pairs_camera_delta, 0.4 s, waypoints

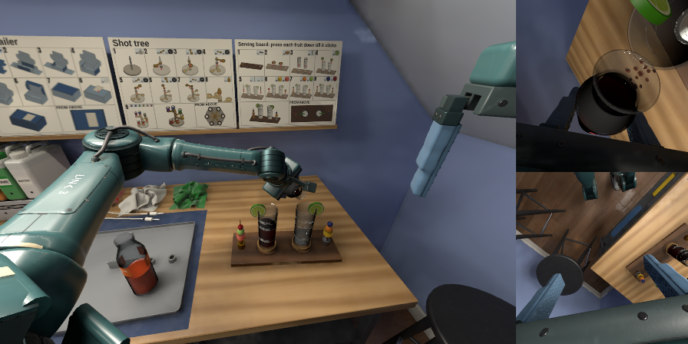R 225 24 175, 0 88 48, -90 -21 38, 110. L 101 48 612, 34 30 89, -61 79 -3, 58. Base. Head 26 29. Camera 510, 0 -88 -48

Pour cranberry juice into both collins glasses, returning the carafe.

R: position x=+0 y=+0 z=-1 | L: position x=+7 y=-7 z=-3 rotation rx=+6.9 ry=-0.9 rz=+1.9 grip=-12 | base forward=+0 left=+0 turn_left=+0.0
